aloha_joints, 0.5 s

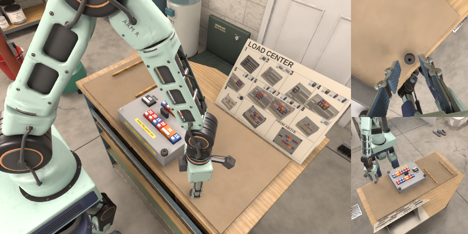R joints 20 33 -17 127 23 24 -21, 336 -219 67, -1 0 -100, -58 -82 0, 42. Torso joints 426. Base. Camera 80 -432 774, 43 50 -75, 75 -66 -1
[0.349, 0.572, -0.303, 2.214, 0.406, 0.413, -0.366, 0.31, 0.426, 0.000, 0.000, 0.000]

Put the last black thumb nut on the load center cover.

[0.410, 0.655, -0.238, 2.200, 0.448, 0.345, -0.410, 0.10, 0.426, 0.000, 0.000, 0.000]
